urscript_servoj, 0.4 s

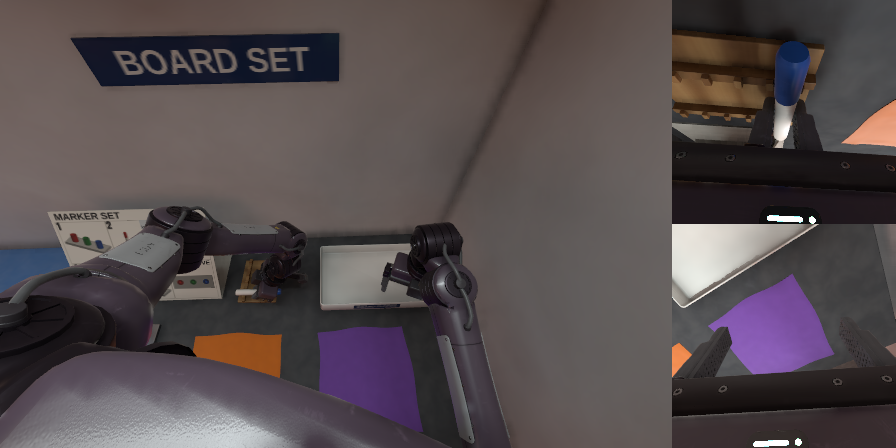R joints 8 -5 -27 99 -2 -109 29, 443 -28 1041, 0 0 -100, 0 -100 0, 110. L joints 51 32 -100 52 -70 -31 51, 387 398 827, -21 50 -84, -92 -38 0, 17. Torso joints 945. Base. Camera 126 30 1650, 58 23 -79, 37 -93 0
servoj([0.1463, -0.0877, -0.4698, 1.7325, -0.0387, -1.9016, 0.5138]) # right
rq_move(0) # right
servoj([0.8831, 0.5545, -1.7524, 0.9056, -1.2203, -0.5392, 0.8929]) # left
rq_move(216) # left
set_torso([0.945])
set_base([0.000, 0.000, 0.0000])

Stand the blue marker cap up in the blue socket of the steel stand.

servoj([0.1447, -0.0865, -0.4727, 1.7362, -0.0384, -1.9028, 0.5161]) # right
servoj([0.8567, 0.9664, -1.6386, 1.4169, -1.1390, -0.5772, 1.1786]) # left
rq_move(255) # left
